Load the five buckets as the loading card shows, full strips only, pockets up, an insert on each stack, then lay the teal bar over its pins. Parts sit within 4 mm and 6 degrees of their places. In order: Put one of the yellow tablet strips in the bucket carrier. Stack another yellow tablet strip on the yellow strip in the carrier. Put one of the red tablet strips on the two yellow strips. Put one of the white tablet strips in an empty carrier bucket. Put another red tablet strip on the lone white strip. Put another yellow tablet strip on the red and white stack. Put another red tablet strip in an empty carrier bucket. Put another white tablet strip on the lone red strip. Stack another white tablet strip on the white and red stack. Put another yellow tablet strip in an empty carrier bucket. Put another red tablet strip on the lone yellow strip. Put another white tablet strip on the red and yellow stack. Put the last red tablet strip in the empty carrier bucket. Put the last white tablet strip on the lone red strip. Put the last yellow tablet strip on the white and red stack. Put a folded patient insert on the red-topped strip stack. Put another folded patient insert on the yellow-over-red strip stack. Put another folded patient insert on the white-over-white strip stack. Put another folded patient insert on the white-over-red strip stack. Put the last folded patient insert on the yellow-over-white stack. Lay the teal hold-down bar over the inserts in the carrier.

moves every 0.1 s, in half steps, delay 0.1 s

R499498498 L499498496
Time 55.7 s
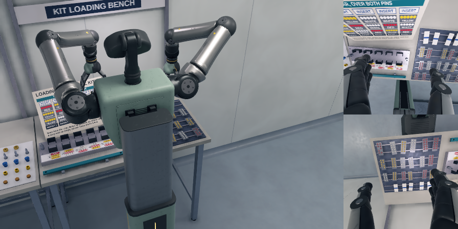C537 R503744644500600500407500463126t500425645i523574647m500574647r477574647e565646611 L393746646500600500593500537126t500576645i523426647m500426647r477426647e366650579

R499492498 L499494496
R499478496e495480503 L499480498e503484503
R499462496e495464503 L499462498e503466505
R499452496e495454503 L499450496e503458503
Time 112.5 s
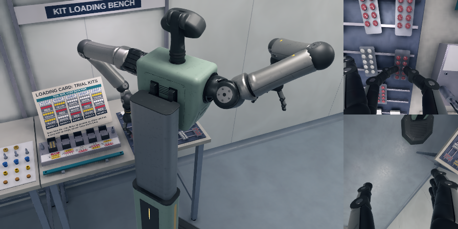C537 R623728576500600500417500556126t500425645i523574647m500574647r477574647e631630507 L444819628506600496406504466007t500513645i523400632m500489647r477398630e392686635

Lt500495500m500506500
Lt500495500
Lt500498499m500504498
Lt500493497i500499499m500511495r500501500
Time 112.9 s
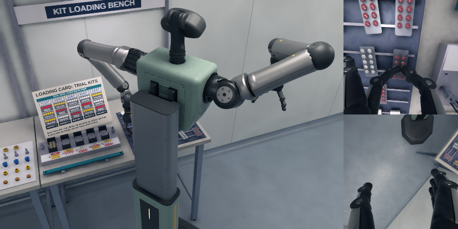C537 R623728576500600500417500556126t500425645i523574647m500574647r477574647e631630507 L444819628506600496406504466000t500509645i523400632m500494647r477399631e392686635

Lt500488495i500502502m500518491r500503503
Lt500486493i500506504m500522488r500506505
Li500505504m500521489
Lt500493496i500502501m500512493r500502501
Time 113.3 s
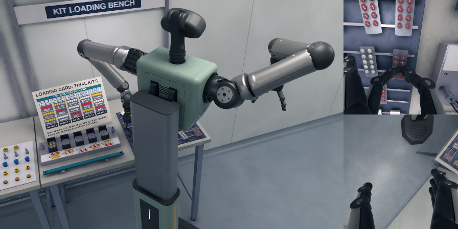C537 R623728576500600500417500556126t500425645i523574647m500574647r477574647e631630507 L444819628506600496406504466000t500507645i523405636m500496646r477404635e392686635

Lt500506499i500495496m500496498r500496497
Lt500514500i500492494m500485500r500494495
Lt500514501i500493494m500484501r500493494
Lt500511501
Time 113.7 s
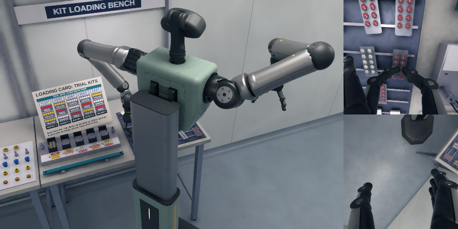C537 R623728576500600500417500556126t500425645i523574647m500574647r477574647e631630507 L444819628506600496406504466015t500517644i523399630m500485646r477400632e392686635

Li500498498
Li500496496
L501496498i500496496
L500484500
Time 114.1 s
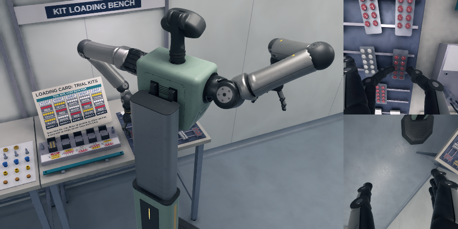C537 R623728576500600500417500556126t500425645i523574647m500574647r477574647e631630507 L444819628506600496406504466026t500522645i523400631m500479647r477398629e392686635

L499470502i500498498
L500466500
L498472499
L498484499
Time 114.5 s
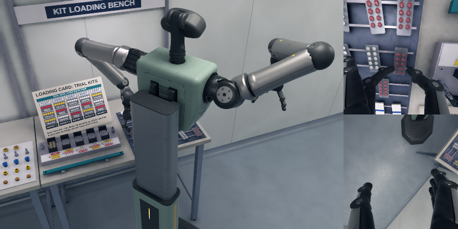C537 R623728576500600500417500556126t500425645i523574647m500574647r477574647e631630507 L444812629506600496406504466026t500523645i523401632m500479647r477398629e390682632

hold
L501498498
hold
L501502498
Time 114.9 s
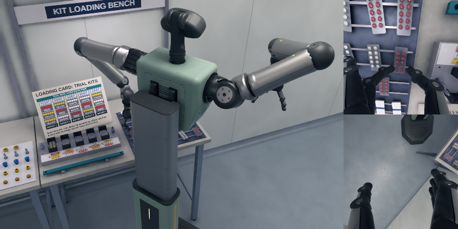C537 R623728576500600500417500556126t500425645i523574647m500574647r477574647e631630507 L444812629506600496406504466026t500523645i523401632m500479647r477398629e390682632

L505516497505502506500
L509532496507504510500
L509536496505502510500
L505532497
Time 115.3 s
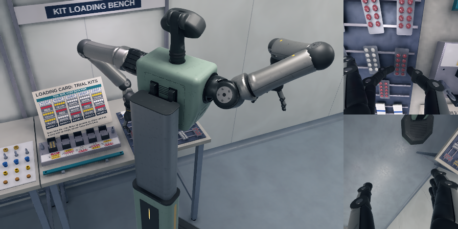C537 R623728576500600500417500556126t500425645i523574647m500574647r477574647e631630507 L445818629500600499405500467026t500523645i523401632m500479647r477398629e394688637

L501516498
L499504498
hold
Lt500498500m500502500
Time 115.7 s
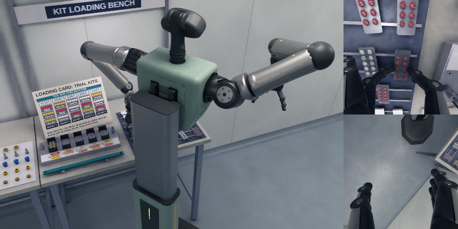C537 R623728576500600500417500556126t500425645i523574647m500574647r477574647e631630506 L445820629500600500406500467026t500523645i523401632m500479647r477398629e395690638

Lt500495500m500505500
Lm500505500
Lt500495500m500505500
Lt500497499m500505498
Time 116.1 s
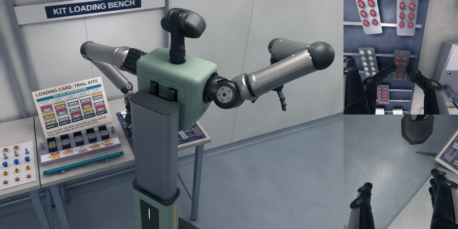C537 R623728576500600500417500556126t500425645i523574647m500574647r477574647e631630507 L445820629500600500406500467020t500519645i523401632m500482647r477398629e395690638

Lt500495498i500499499m500509497r500503503
Li500501500r500506505
Lt500494498i500501501m500509497
Lt500495498i500501501m500508497
Lt500495499m500509497r500505504
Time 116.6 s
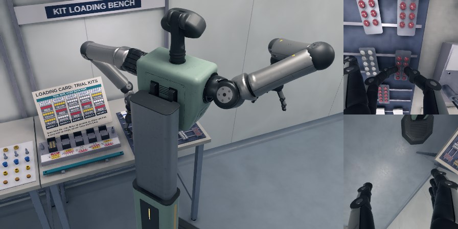C537 R623728576500600500417500556126t500425645i523574647m500574647r477574647e631630506 L445820629500600500406500467012t500516644i523404635m500487645r477403634e395690638

Lt500494498i500501501m500510496r500506504
L499496498t500493498i500502502m500511496r500506504
L497478497t500492497i500503502m500512495
L492454498t500491497i500503502m500513495r500505503
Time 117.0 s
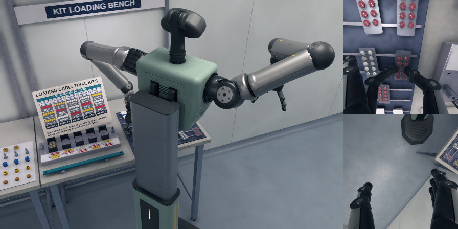C537 R623728576500600500417500556126t500425645i523574647m500574647r477574647e631630506 L445819629500600500406500467011t500516644i523405636m500488645r477409638e394688637

L471436492t500490496i500503502m500514493r500506504
L449432481t500489496i500505503m500516493r500507504e449432431
L425444472i500506504m500517492
L407462469t500488495i500506504r500504502
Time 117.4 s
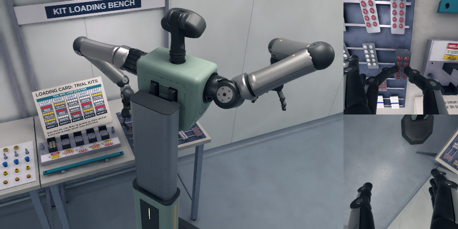C537 R623728577500600500417500556126t500425645i523574647m500574647r477574647e631630506 L437806627500600500406500467011t500516644i523410639m500488645r477416642e384674623

L397480466500498500500i500506503r500504502
L401490467e481444430
L397494466i500503501r500504502e486452433
L395496467502498499500i500504502
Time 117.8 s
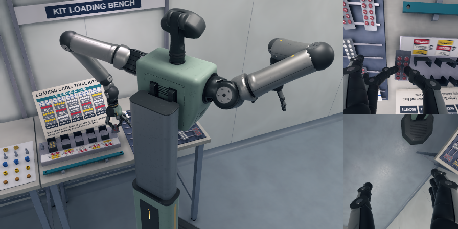C537 R623728576500600500417500556126t500425645i523574647m500574647r477574647e631630507 L415802620500600500406500466011t500516644i523417643m500488645r477420644e379661607

L394498465i500505502
L394498465
L393500467
L389500466500498500500e498490477
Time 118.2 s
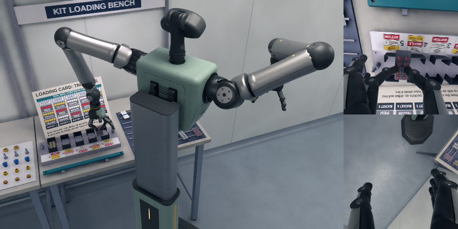C537 R623728576500600500417500556126t500425645i523574647m500574647r477574647e631630507 L392802613501600501406501466011t500516644i523422645m500488645r477422645e379655600

L391500466e497496476
L391500466500498500500
L389500466
L391500468
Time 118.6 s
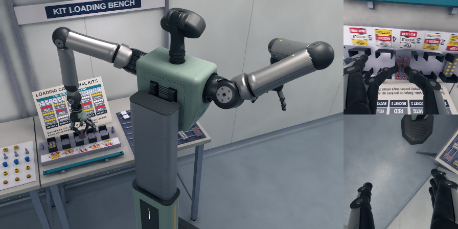C537 R623728576500600500417500556126t500425645i523574647m500574647r477574647e631630507 L367802607501600500407501464011t500516644i523422645m500488645r477422645e378655596

L398500472e492522483
L403498474502498501500e488530442
L402502471e484550404
L408510467e489566401
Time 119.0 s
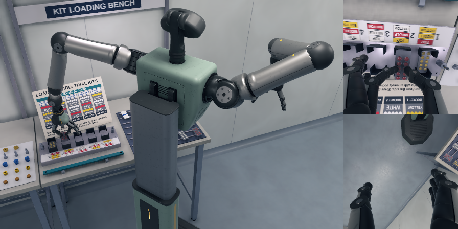C537 R623728577500600500417500556126t500425645i523574647m500574647r477574647e631630507 L344802601501600501407502464011t500516644i523422645m500488645r477422645e375663584

L435518473e494570434
L465524486e499562462
L487520496e500540479
Le502516494
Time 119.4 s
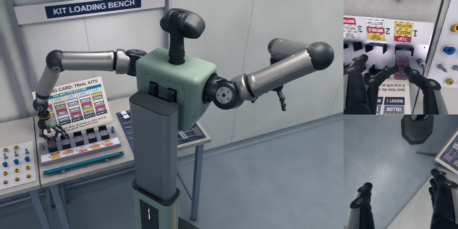C537 R622728576500600500417500556126t500425645i523574647m500574647r477574647e631629507 L331807597502600502407502464011t500516644i523422645m500488645r477422645e375675574

hold
L502498501
hold
hold
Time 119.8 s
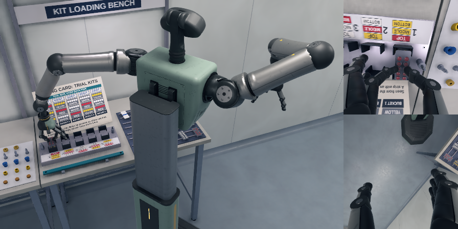C537 R623728576500600500417500556126t500425645i523574647m500574647r477574647e631629507 L331807597501600501407501464011t500516644i523422645m500488645r477422645e375675574

L502508499498498499500
L502520501
L501524502
L501522498
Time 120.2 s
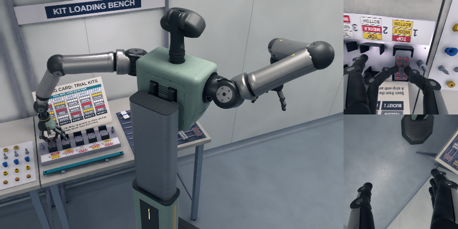C537 R623728576500600500417500556126t500425645i523574647m500574647r477574647e631629507 L331810597501600500407501463011t500516644i523422645m500488645r477422645e375680573

L501512498
L501502498501500498500
hold
L501498498500500500500
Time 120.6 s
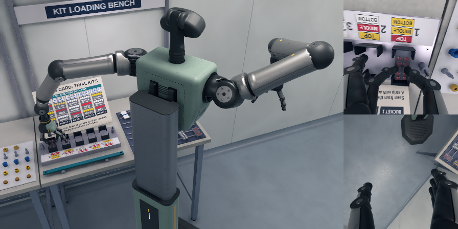C537 R623728576500600500417500556126t500425645i523574647m500574647r477574647e631629507 L331813597502600500407502463011t500516644i523422645m500488645r477422645e375683572

hold
L502496499t500492497i500494497m500511495r500494497
L502494499t500500499i500483491m500501499r500486492
L501494498t500505501i500480488m500493501r500477485e499500496
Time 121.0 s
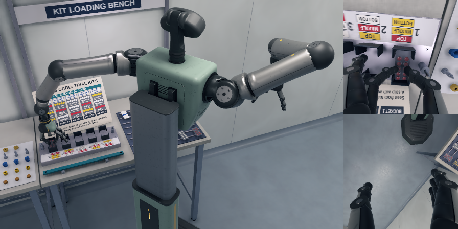C537 R623728576500600500417500556126t500425645i523574647m500574647r477574647e631629507 L332812597502600500407502463011t500516644i523416642m500488645r477416643e375683572

L501492498t500506500i500484490m500491501e501502490
L502476499t500506501i500490492r500489491e503480490
L509458498t500502501i500494495m500497501r500496496e501460488
L536456511t500502500m500498500r500498498
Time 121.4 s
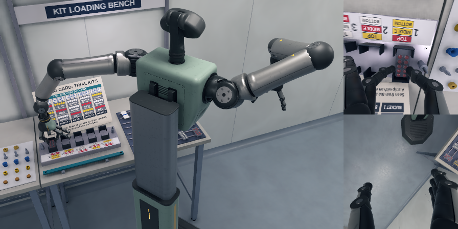C537 R623727576500600500417500556126t500425645i523574647m500574647r477574647e631629507 L332807597502600500407502463025t500521645i523400631m500480646r477400632e375678570

L568462524m500499500r500498498
L590476528t500501500
L598488529500498500500r500496496
L600496527r500497498e504478495
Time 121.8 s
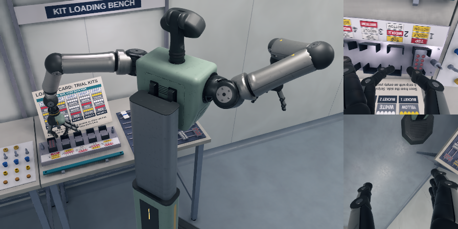C537 R623728576500600500417500556126t500425645i523574647m500574647r477574647e631629507 L350802603501600500407501462026t500522645i523397629m500479646r477401633e376670565

L598498527e499464525
L600498527r500496497e497470532
L599500525500498500500r500498498e498488522
L600500529e497502518
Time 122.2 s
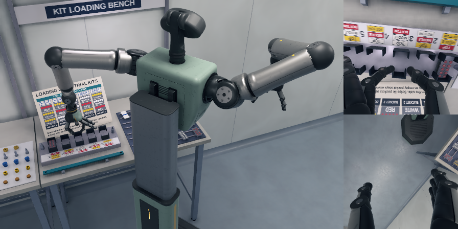C537 R623728576500600500417500556126t500425645i523574647m500574647r477574647e631629507 L372802609501600500408501461026t500523645i523397629m500479646r477398629e376665570

L603498532r500499499e496510522
L600496529e495514526
L598498527500498500500e494522527
L598500529
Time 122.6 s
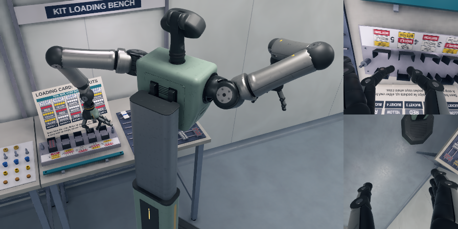C537 R623728576500600500417500556126t500425645i523574647m500574647r477574647e631630507 L395801615501600500408501460027t500523645i523397629m500479646r477399630e375668575

L596500528
L600500529
L596500528e499534577
L595502530500498500500e508528602
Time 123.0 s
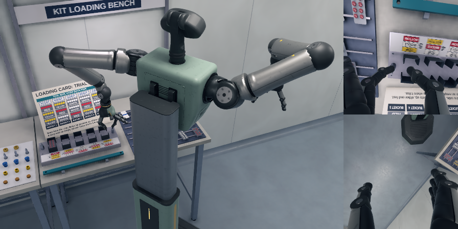C537 R623728576500600500417500556126t500425645i523574647m500574647r477574647e631629507 L416802621501600500408501460027t500523645i523397629m500479646r477398630e374675590

L597506530e521516642
L598512529e542514658
L600514527e557522654
L597518524500498500500e569536637
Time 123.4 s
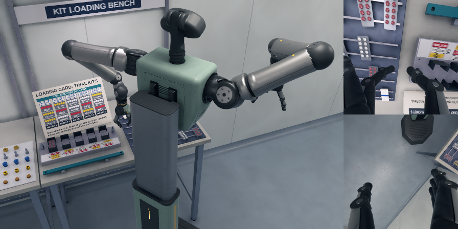C537 R623728577500600500417500556126t500425645i523574647m500574647r477574647e631629507 L438804628500600500409500459027t500523645i523397629m500479646r477398630e383679622

L600520523
L595522524
L586522525
L558524517
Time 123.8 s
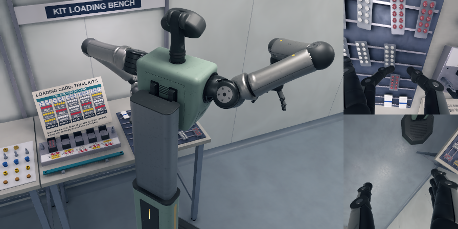C537 R623728576500600500417500556126t500425645i523574647m500574647r477574647e631630506 L459809633500600500409500459027t500523645i523397629m500479646r477398630e401689644

L533524510
L514514502
hold
hold
